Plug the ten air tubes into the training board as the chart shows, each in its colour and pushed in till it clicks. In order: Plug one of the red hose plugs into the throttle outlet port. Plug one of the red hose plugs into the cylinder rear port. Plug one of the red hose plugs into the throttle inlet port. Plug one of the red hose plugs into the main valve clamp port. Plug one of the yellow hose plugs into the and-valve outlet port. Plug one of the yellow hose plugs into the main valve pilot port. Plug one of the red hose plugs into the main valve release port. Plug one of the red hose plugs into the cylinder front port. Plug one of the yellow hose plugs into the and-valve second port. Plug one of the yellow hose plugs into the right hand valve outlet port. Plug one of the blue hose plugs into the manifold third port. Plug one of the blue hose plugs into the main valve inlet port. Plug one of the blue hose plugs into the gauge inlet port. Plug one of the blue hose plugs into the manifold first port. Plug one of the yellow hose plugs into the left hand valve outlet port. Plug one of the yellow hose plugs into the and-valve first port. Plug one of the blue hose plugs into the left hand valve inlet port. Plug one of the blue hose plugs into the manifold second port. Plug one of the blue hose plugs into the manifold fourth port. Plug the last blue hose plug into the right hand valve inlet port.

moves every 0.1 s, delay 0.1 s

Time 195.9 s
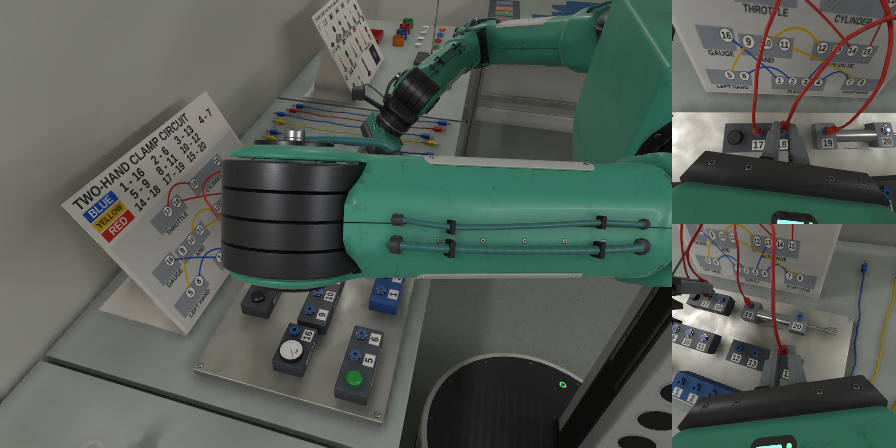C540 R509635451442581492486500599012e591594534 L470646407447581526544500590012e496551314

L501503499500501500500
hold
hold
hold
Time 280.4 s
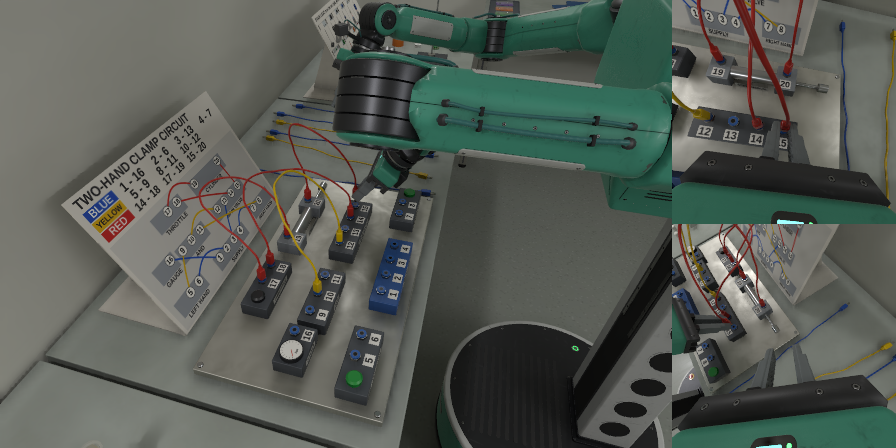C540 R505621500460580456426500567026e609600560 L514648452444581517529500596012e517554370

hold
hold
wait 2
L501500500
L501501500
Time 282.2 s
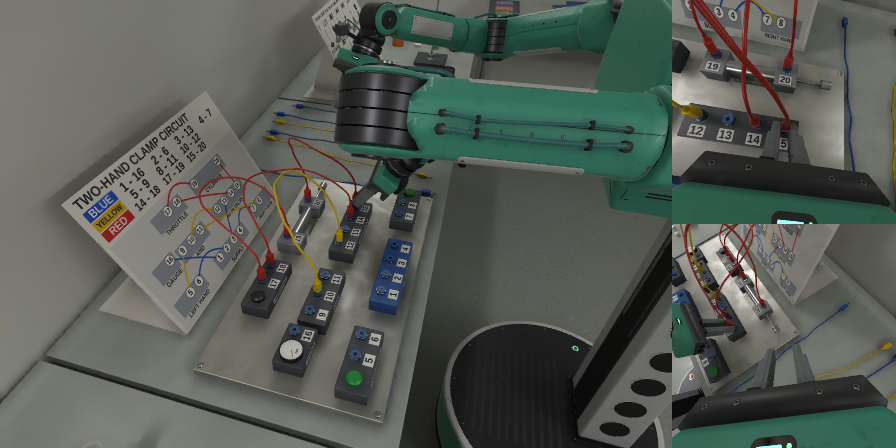C540 R505621500460580456426499567026e609600560 L514653453443580517529500596012e516559371

L501509499e500503503
L501510499
hold
hold
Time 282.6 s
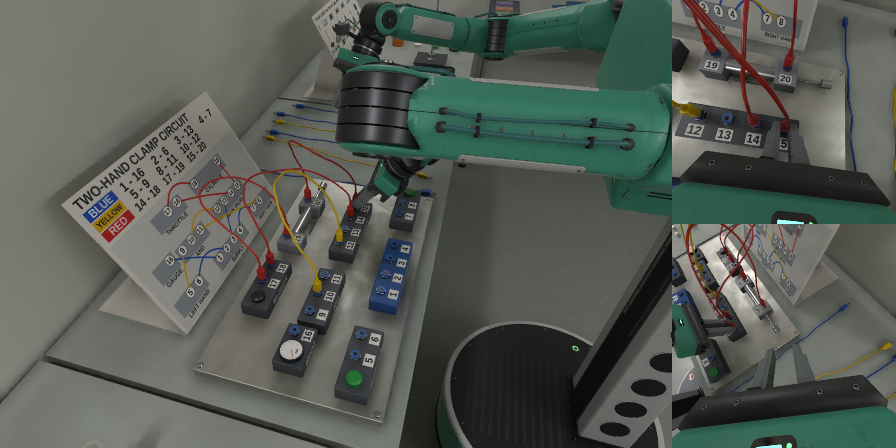C540 R505620499460580456426499567026e609600560 L514654453442580517529500596012e517559372

hold
hold
L501505498
L501501498
L501496499
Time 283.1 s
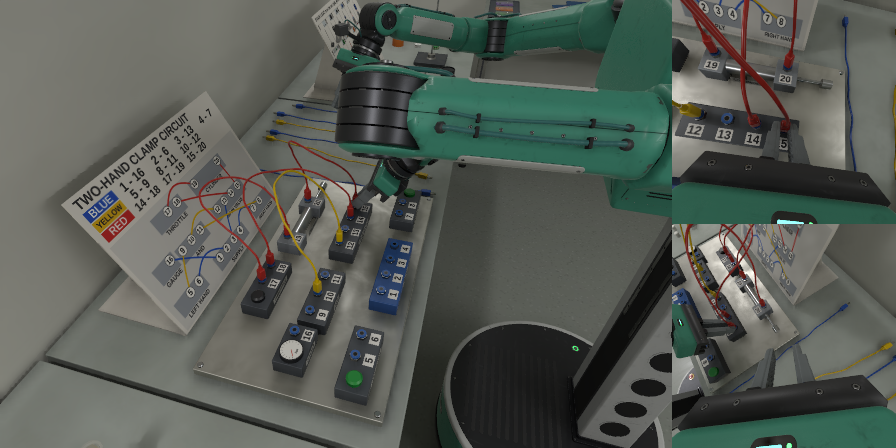C540 R505621500460580456426500567026e609600560 L514654453443580517529500596012e516558371

R501498499 L501493499
L501492499
hold
hold
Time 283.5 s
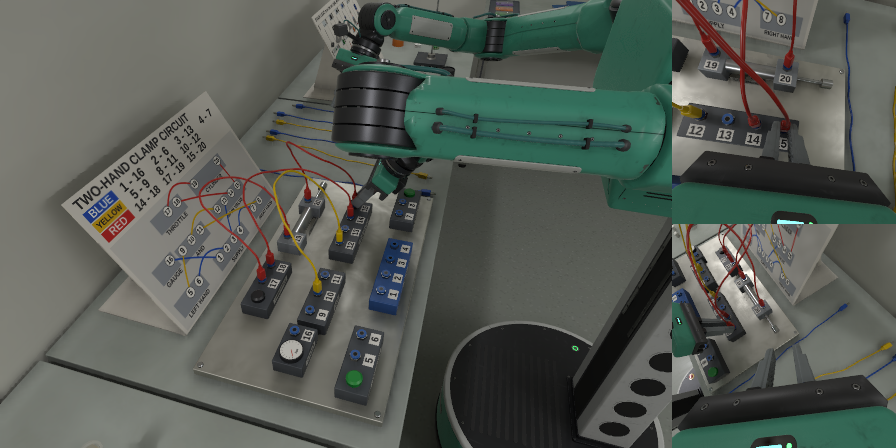C540 R505621500460580456426500567026e610600561 L514653453444581517529500596012e516557371

hold
hold
hold
L501499499
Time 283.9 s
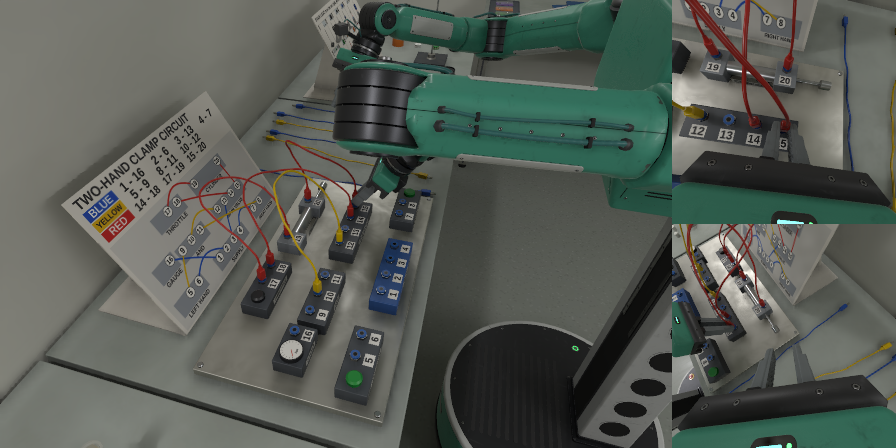C540 R505621500460580456426500567026e610600560 L514652453444581517529500596012e516557370

hold
hold
hold
L501497499
L501495499
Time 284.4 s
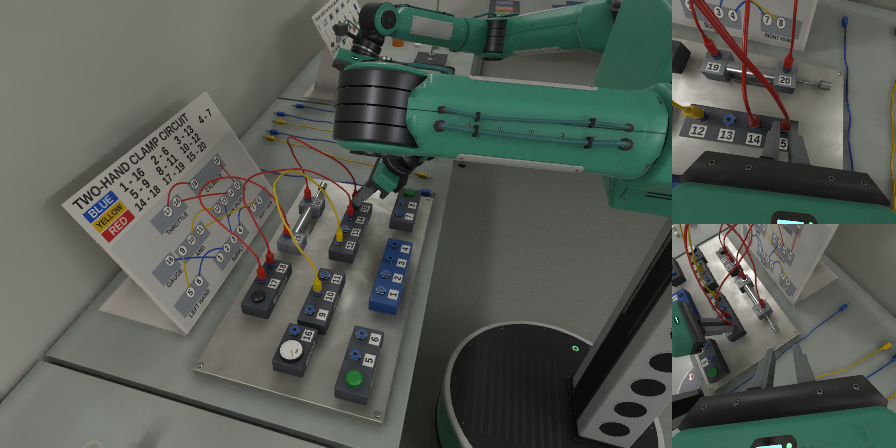C540 R505621500460580456426500567026e610600560 L514652453444581517529500596012e516557370

L501493499
L501492499
L501493498
L501495498e501495501
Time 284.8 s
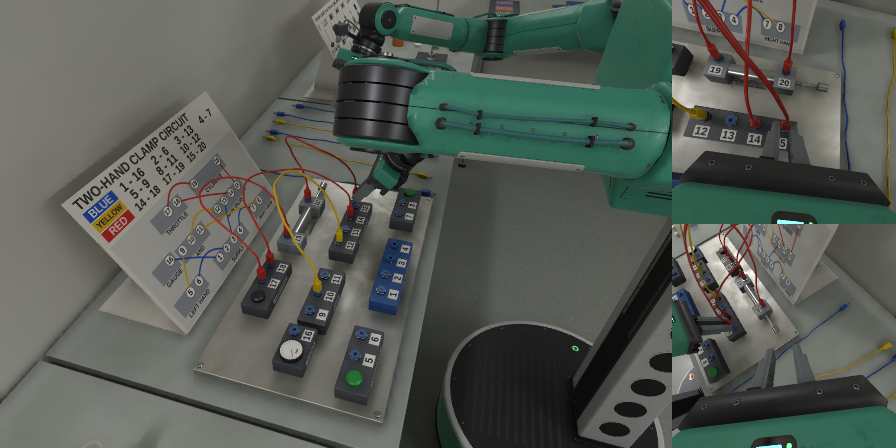C540 R505621500460580456426499567026e610600560 L514649453444581517529500596012e516555370

L500497499
hold
hold
hold
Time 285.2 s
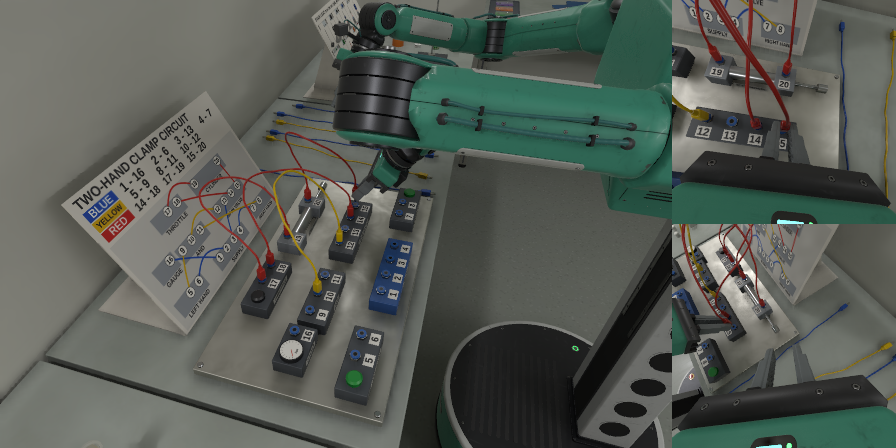C540 R505621500460580456426500567026e609601561 L514648453444581517529500596012e517554370

hold
hold
hold
hold
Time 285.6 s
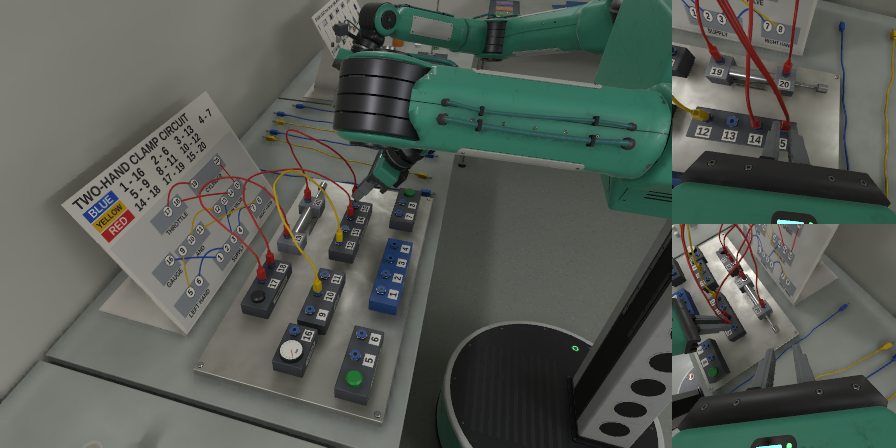C540 R505621500460580456426500567026e609601560 L514648453444581517529500596012e517554370

hold
hold
hold
hold
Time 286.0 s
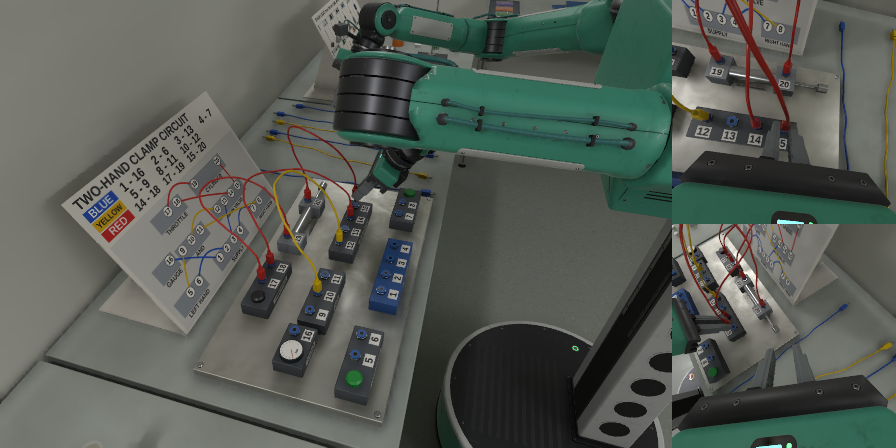C540 R505621500460580456426500567026e609601560 L514649453444581517529500596012e517554370

L501500499
L501501499
L501501499
L501501499
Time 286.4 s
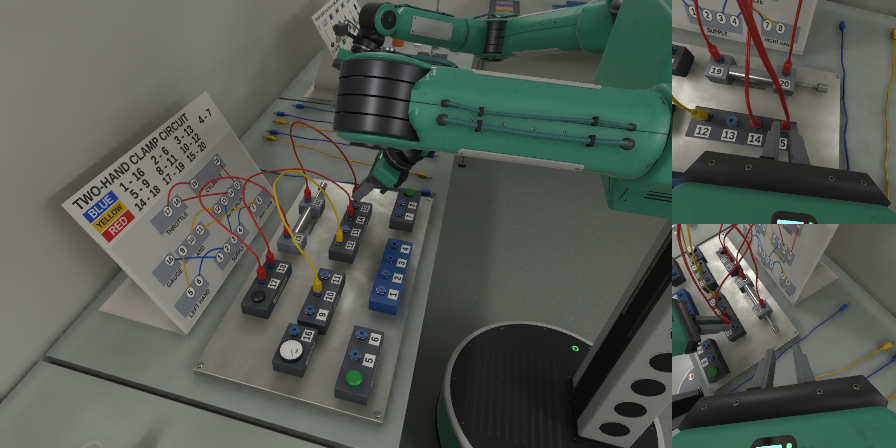C540 R505621500460580456426500567026e609601560 L514649453444581517529500596012e517555370

L501503499
L501504499
L500505499
L500505498
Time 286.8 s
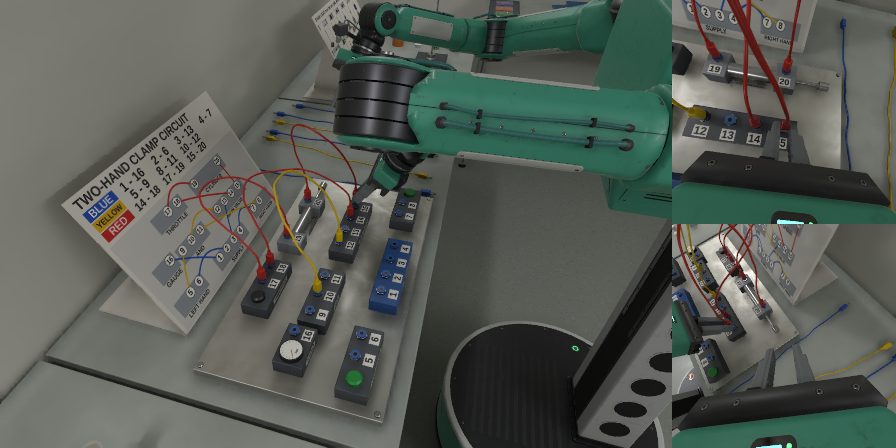C540 R505621500460580456426500567026e609601560 L514651453444581517529500596012e517556371

L500505498
L500506498
L501507499
L501507499
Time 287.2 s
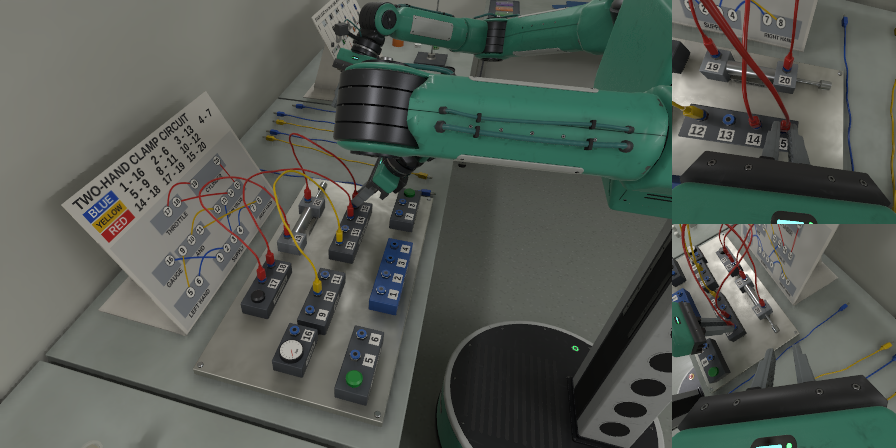C540 R505621500460580456426499567026e609601560 L514652453443581517529500596012e516558371

L501508499
L501509499
L501509499
L501510499
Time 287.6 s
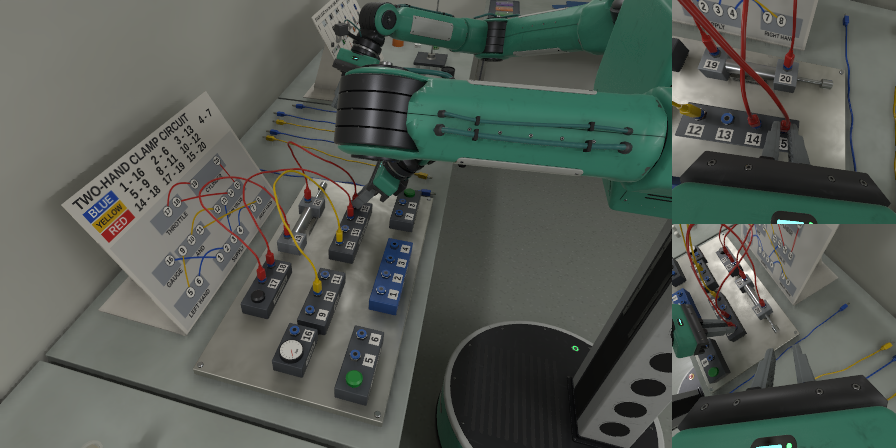C540 R505621499460580456426499567026e609601560 L514654453442580517528500596012e516559371

hold
hold
L501507499e500501501
L501503499e500498500
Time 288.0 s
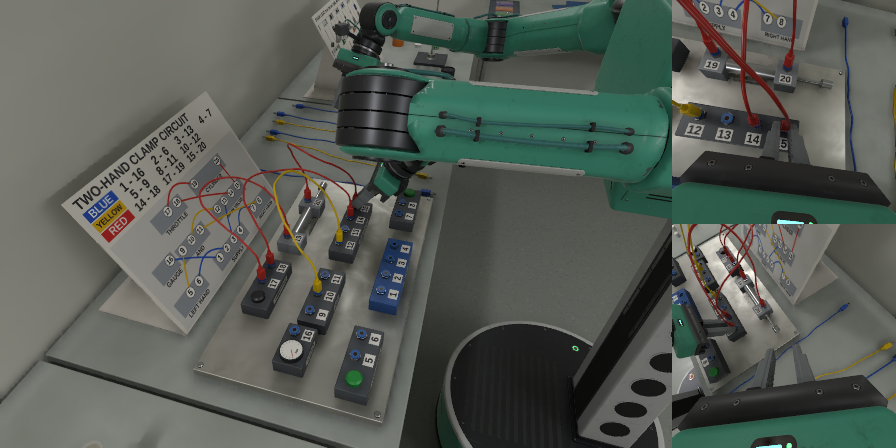C540 R505621499460580456426499567026e609601560 L514654453442580517528500596012e516559371

L500500499e500498499
L500498498e500498498
Re500497500 L500497498
hold
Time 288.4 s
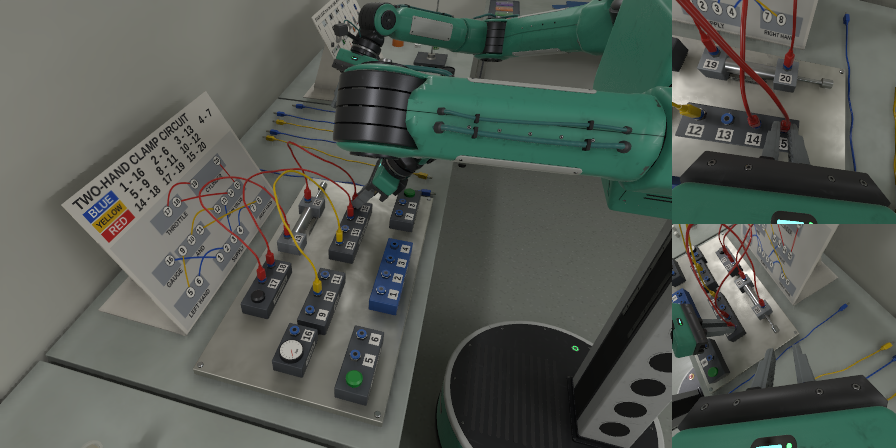C540 R505621500460580456426500567026e609600561 L514654453444581517529500596012e517558371

hold
hold
L500498499500500501515
L500499499500500501514
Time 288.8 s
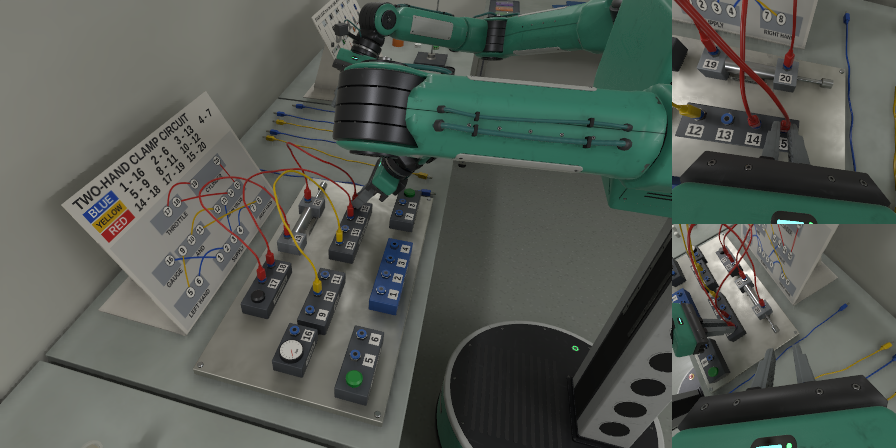C540 R505621500460580456426500567026e610600561 L514654453444581517529500596015e516557371

hold
L502499498
L508495497
L515489495
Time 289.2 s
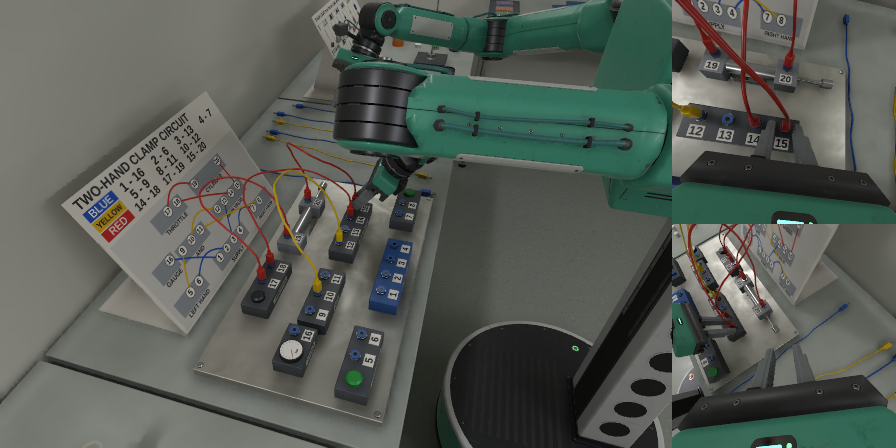C540 R505621500460580456426500567026e609600561 L514653452444581517529500596026e517557371

L522480492500500498500
L527474489499501495500e501481492
L528471487497501492500
L527470485496502490500
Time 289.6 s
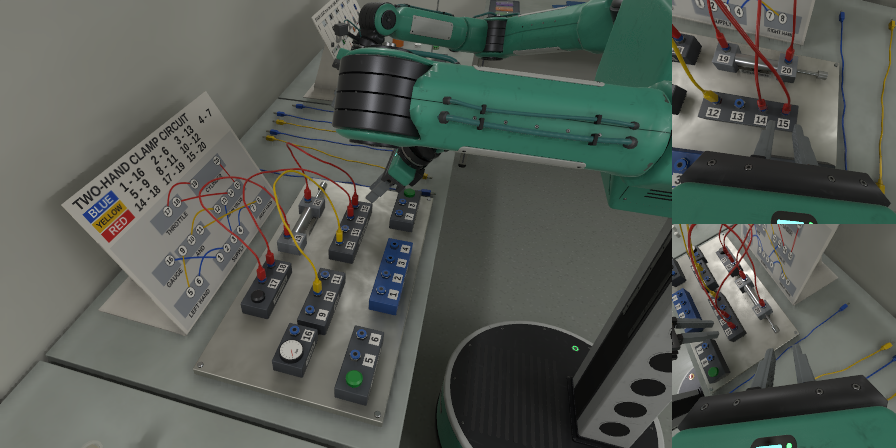C540 R505621500460580456426500567026e609600561 L524643448449584516530500595026e517550368

L525470483496502489500
L523471480496502489500e503477477
L520471477496502489500e504476474
L518469475496502489500e506477470
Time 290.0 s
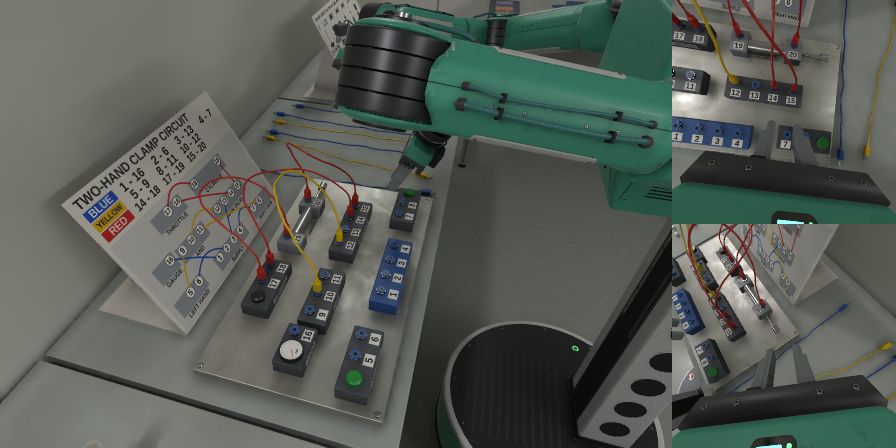C540 R505621500460580456426500567026e609600561 L534631441463592512533501594026e518540359

L516467474496501489500
L514467473497501490500
L510467473497502490500
L507469472496502490500
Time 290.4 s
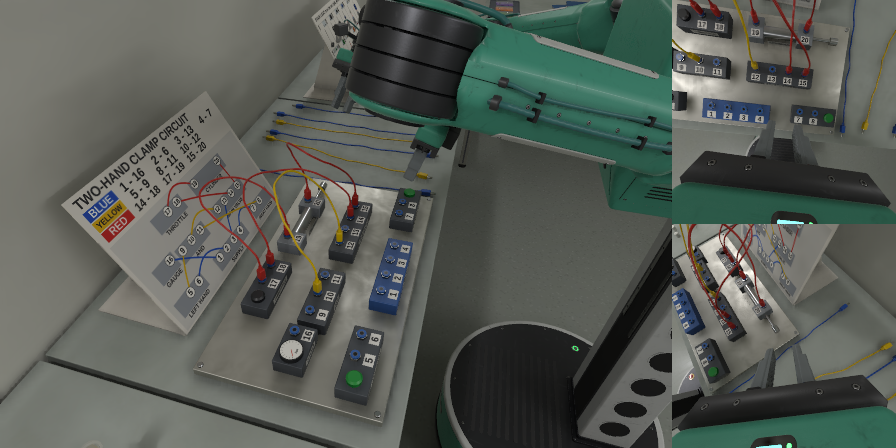C540 R505621500460580456426500567026e609600561 L539618430476597509535500594026e522532344

L504469471496501490500
L504469472497501491500e513489464
L503474477497501493500
L501480483498501495500
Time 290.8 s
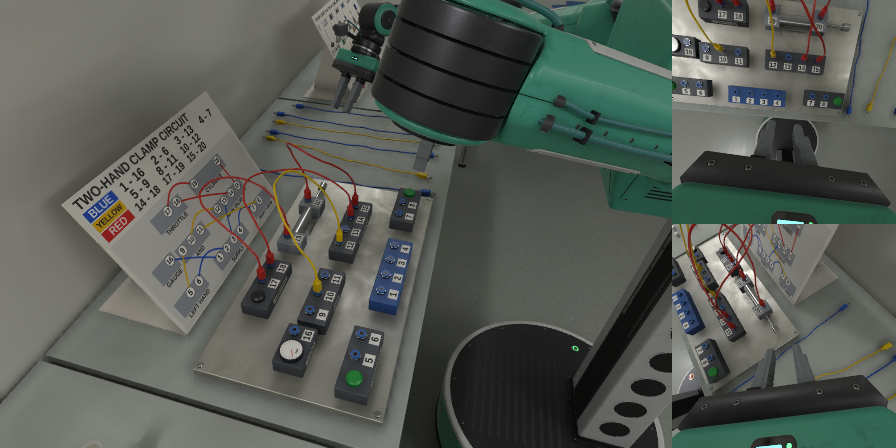C540 R505621499460580456426499567026e609600561 L541606419489599505537500593026e527528329

L500490491
L500496496
hold
hold
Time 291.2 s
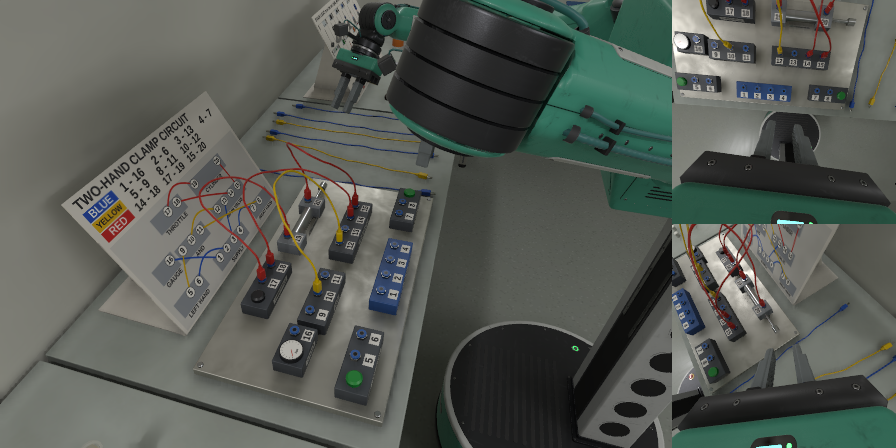C540 R505621500460580456426500567026e609600561 L540603417491600504537500593026e528527326

hold
hold
L501499500
hold
hold
L501500500
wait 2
B501497500
B505488500
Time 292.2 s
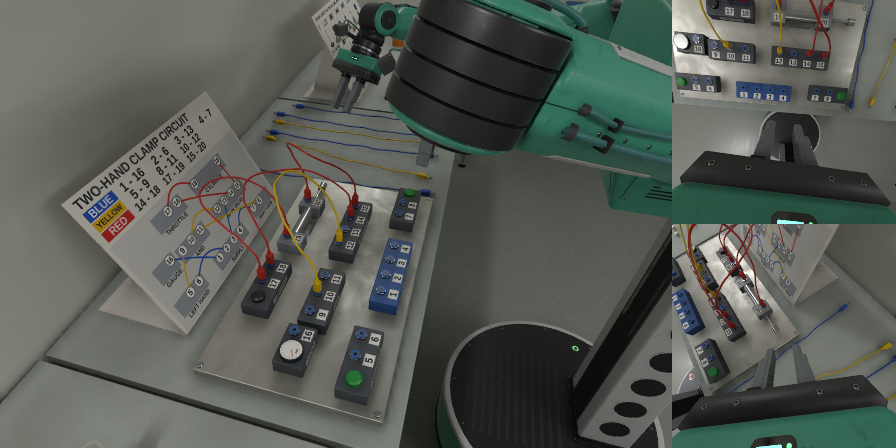C540 R505621500460580456426499567026e609600561 L540603417491600504537500593026e528527327

B511476500
B516464500
B520453500
B524446500
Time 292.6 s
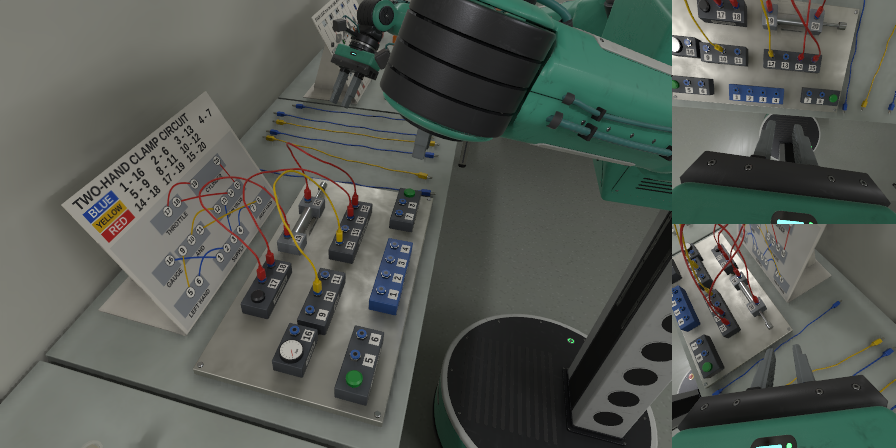C540 R503621511460580456426499567026e608600576 L539603429491600504537499593026e526527342

B526442500
B526442499
B524444499
B522450500
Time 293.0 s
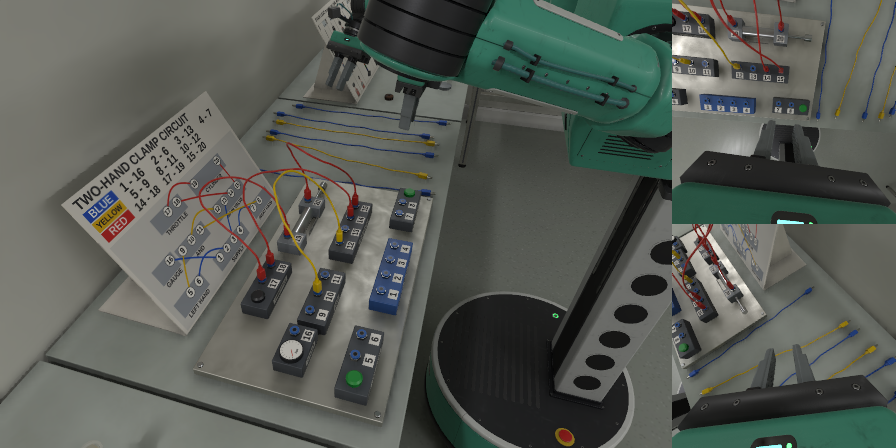C540 R500621538460580456426500567026e605600602 L536603456491600504537500593026e523527368

L502499498500500500500 B518458500
B513469500
B507482499
hold
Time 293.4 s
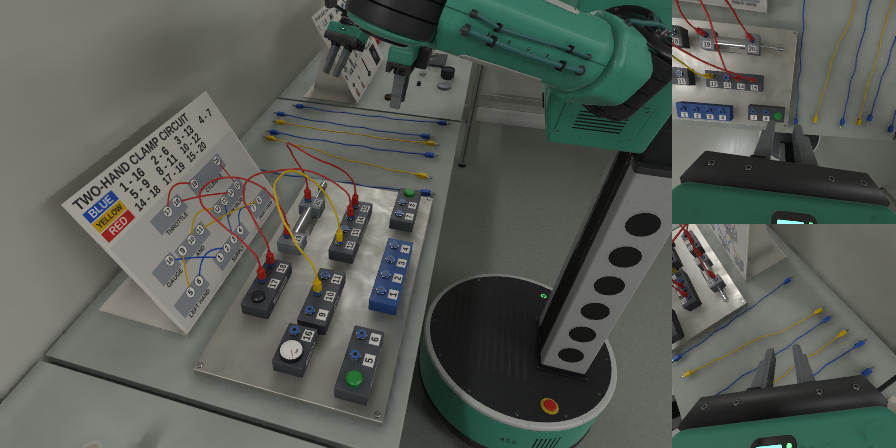C540 R499621556460580456426500567026e603600616 L534603474491600503537500593026e521527382

hold
hold
hold
hold
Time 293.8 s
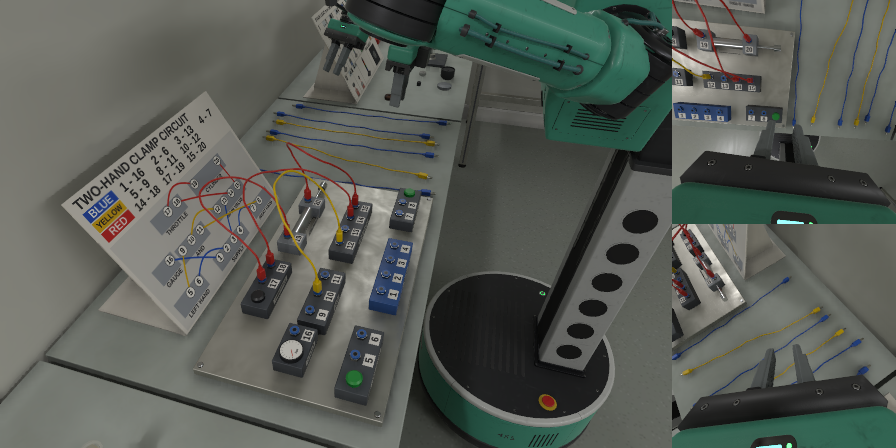C540 R499620555460580456426499567026e604600617 L534603473491600504537500593026e521527383

L501499501
hold
hold
hold
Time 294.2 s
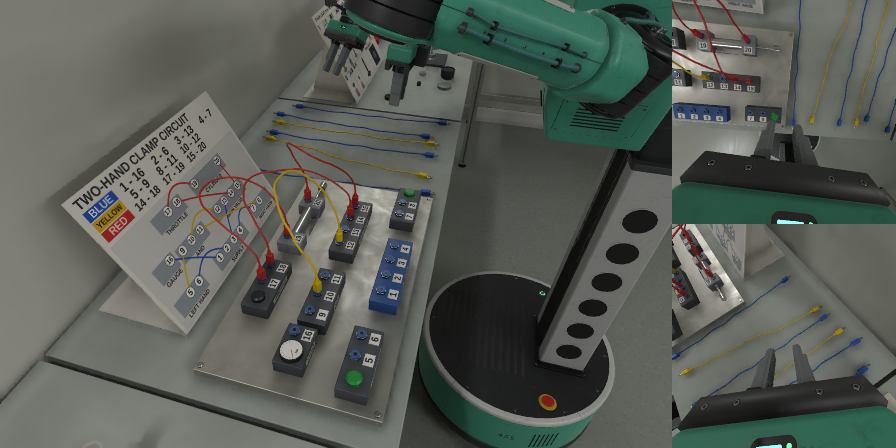C540 R499621556460580456426500567026e604600617 L534603474491600504537500593026e521527383

hold
R500499500503498501500
R498498500506495501504
R495498499510491502500
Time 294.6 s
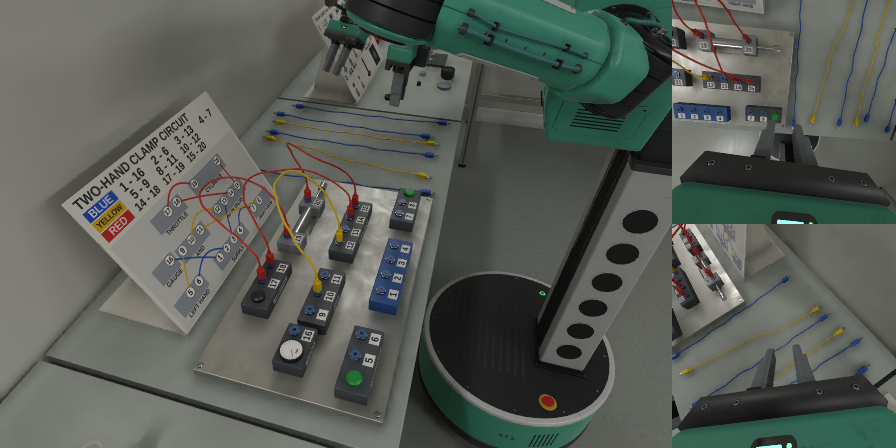C540 R499621556460581458425497566026e602599616 L534603474491600504537500593026e521527383

R493498499513489503500
R493499500514489504500
R493498501514489504500
R493498500514488503500
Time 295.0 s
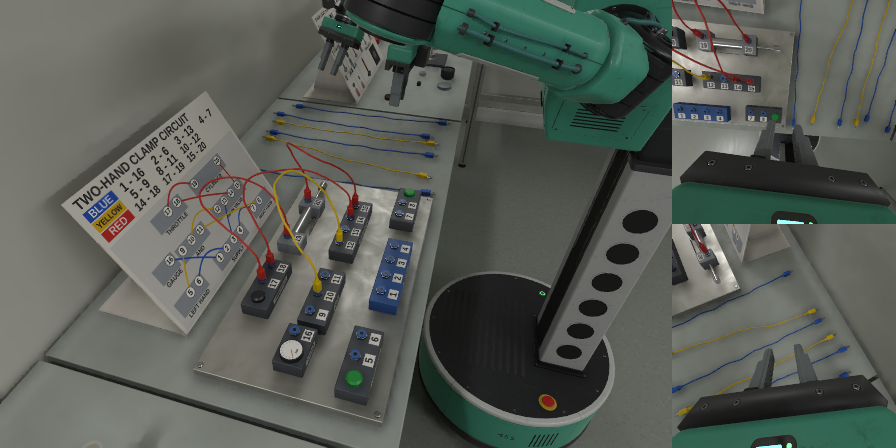C540 R496620556462586467416483552030e597596614 L534603473491600504537500593026e521527383

R492497500515488503500
R492497500515488503500
R492497500514488503500 L501500499
R492497501514488504500 L504503499499500498500
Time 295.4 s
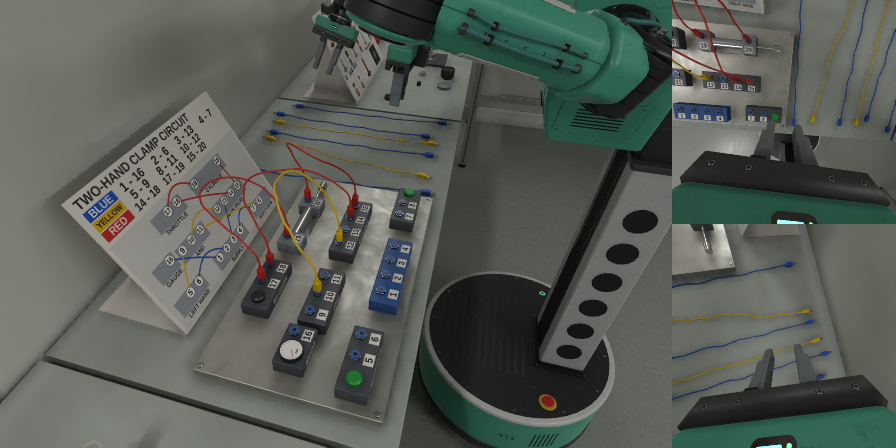C540 R492620556463590478410471531030e591592612 L534603473491600504537500593026e521527383

R492497501514489504504 L507506499498500495505
R492497501514489503500 L510511498496501491500
R492497501515489503500 L512515498495501489500
R492497501515488504500 L513518499495501488500
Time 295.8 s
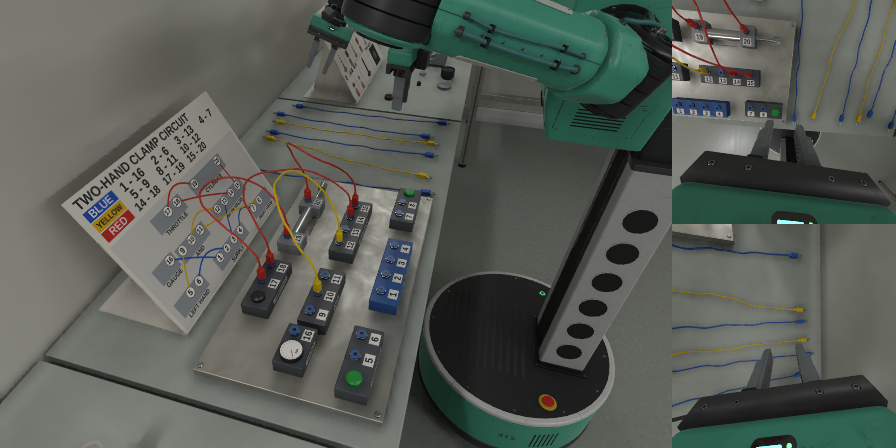C540 R488619557461592491408462509034e586588610 L537607473500600500538500592031e519531385

R492497500514488504500 L514518500495500488500
R492497501514488503500 L514517502495500488500
R492497501514489503500 L514518503494501488500
R492496501514489503500 L514519504494501488500
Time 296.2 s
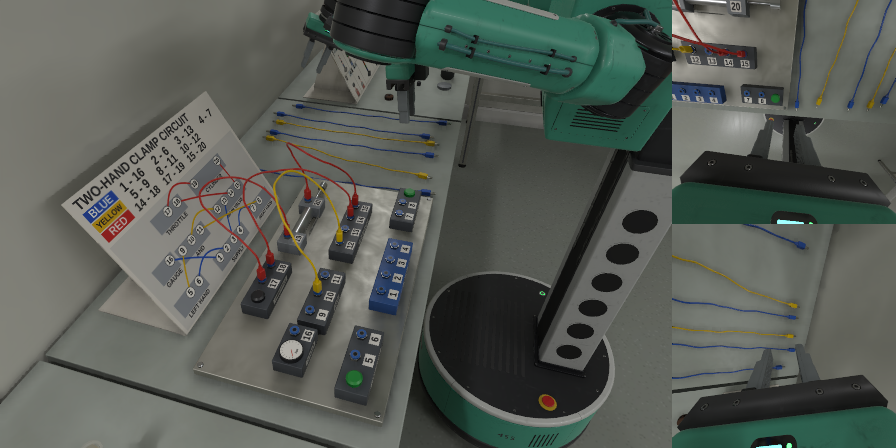C540 R484618558458591503410458485034e583585608 L542614474517598492539500592031e515538391

R492496500514488504500 L514519505495501488500e492517518
R492496500514488504500 L514518506495501488500
R491496500514488503505 L513518507495500488504
R491495500515488503500 L513519508495500488500
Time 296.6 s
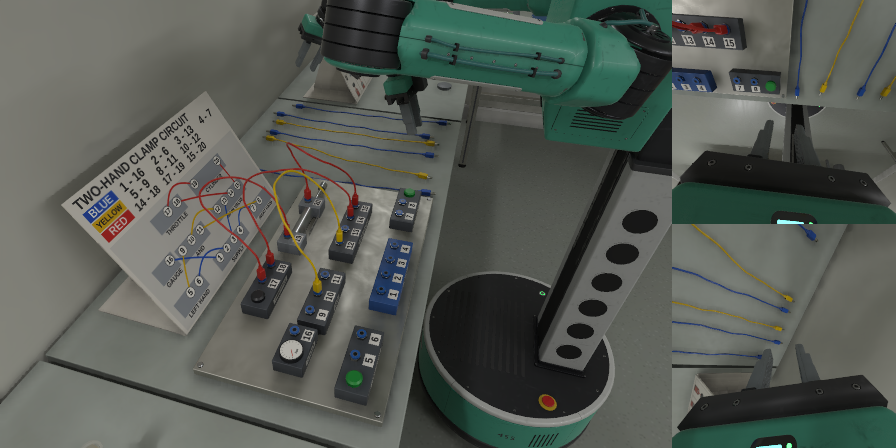C540 R480617558452587513417459462034e580582606 L548623476534593484540501591031e512545398

R491495500515489504497 L513519508495501488500
R491495500514489504500 L512519508495501488500
R491495500514488503500e495491497 L512519509495501488500
R491495500514488503500e495491497 L510520510495501488500
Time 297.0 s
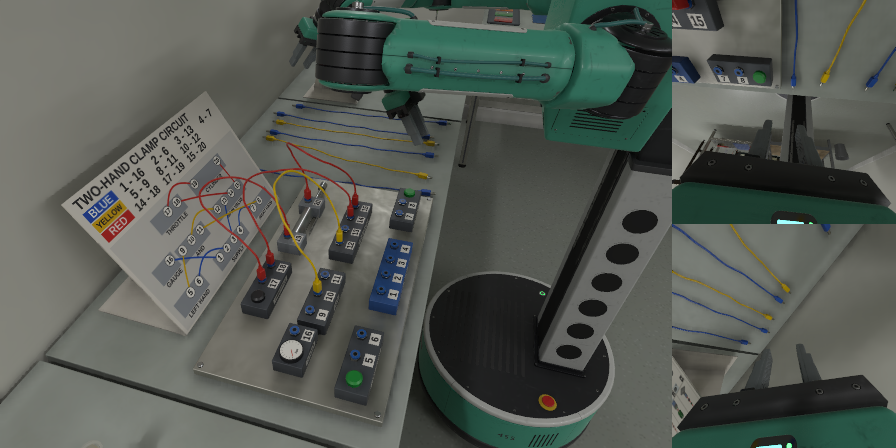C540 R476616558445581522427466441036e578579605 L552631480550584477541501591035e510556407

R491496499514488504500e496493497 L509520511495501489500
R491496499514488504500 L508521512495500489500
R492495499514488503503 L508522513495500489503
R492496499514489503500 L507524515496500491500
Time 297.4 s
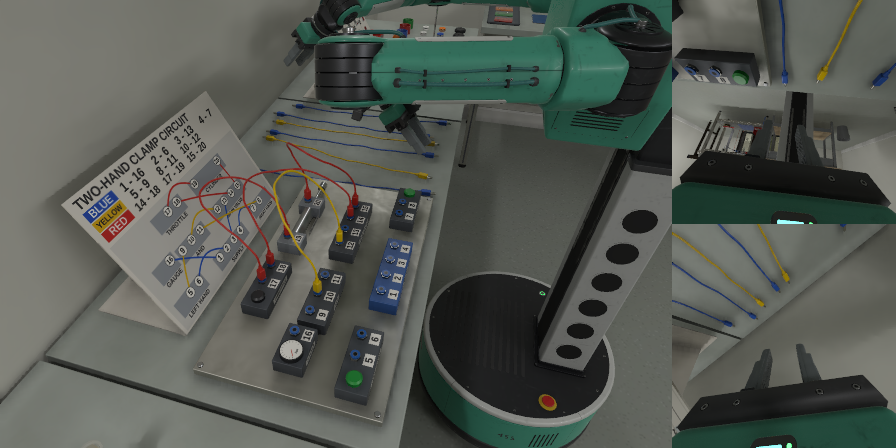C540 R472614558437572527441477423036e577576604 L556640485563572470542501591036e509567417

R491496499514489504500 L507524517497501493500
R491495499514488504500 L508523520497501493500
R491495499514488503500 L509522520497500494500e506525529
R493495499511490503500 L507518517498500495500e506519524
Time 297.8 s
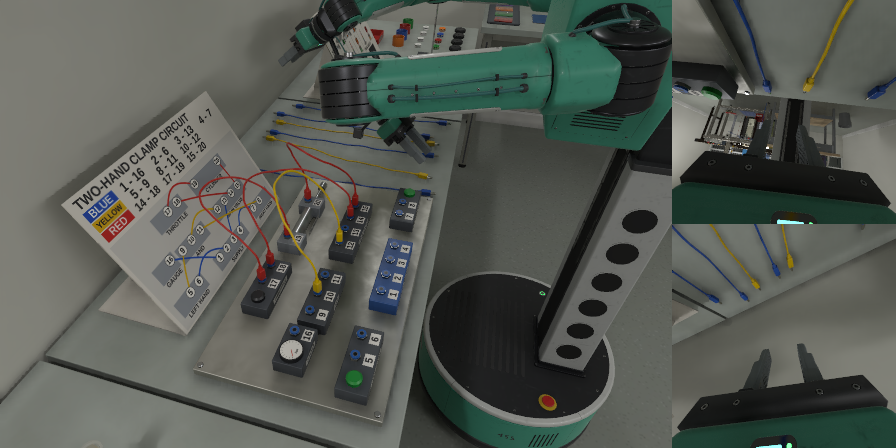C540 R468613558429563530455492411039e576574604 L559650492570562466543500590038e511579428

R496497498508493502500 L505513512499500497505
R498496498 L503506506500500498500
R500499497502499500500 L502503501500500500497
hold
